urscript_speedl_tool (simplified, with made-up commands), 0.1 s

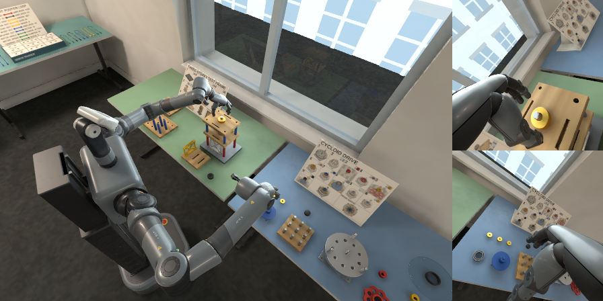R 177 903 473, 0 100 0, 85 0 52, 96, tips 17 -13 122, 29 106 123, 6 107 125, -18 107 121. L -2 893 1001, 1 100 0, -95 1 -31, 66, tips 16 -5 123, 27 -88 125, 6 -88 125, -13 -40 66. Base. Camera 1207, 2 78 63, 100 -3 0

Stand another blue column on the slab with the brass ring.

right: speedl(in_tool([0.000, 0.000, 0.000, 0.00, 0.00, 0.00]), a=5)
right: rq_move(0)
right: set_thumb([0.000, 0.000, 0.000])
right: set_index([0.000, 0.000, 0.000])
right: set_middle([0.000, 0.000, 0.000])
right: set_ring([0.000, 0.000, 0.000])
left: speedl(in_tool([-0.106, 0.117, 0.040, 0.00, 0.00, 0.00]), a=5)
left: rq_move(125)
left: set_thumb([0.000, -0.060, 0.000])
left: set_index([0.000, 0.050, 0.000])
left: set_middle([0.000, 0.050, 0.000])
left: set_ring([0.000, 0.000, 0.000])
set_base([0.000, 0.000, 0.00])
